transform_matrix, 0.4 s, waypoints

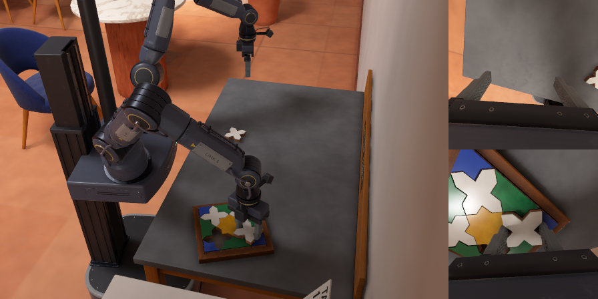R 476 -369 45, 0 0 -100, 86 -52 0, 55. L 424 417 163, 1 1 -100, 6 -100 -1, 110. Base. Camera 530 -1277 1044, -10 79 -61, 99 10 -3
right matrix: 0.516 0.857 0.003 0.476 0.857 -0.516 0.000 -0.369 0.002 0.002 -1.000 0.045; gripper: 0.055
left matrix: 0.998 0.065 0.006 0.424 0.065 -0.998 0.006 0.417 0.007 -0.006 -1.000 0.163; gripper: 0.110
base: 0.000 0.000 0.000

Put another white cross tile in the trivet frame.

right matrix: 0.516 0.857 0.003 0.476 0.857 -0.516 0.001 -0.369 0.002 0.002 -1.000 0.041; gripper: 0.044
left gripper: 0.109
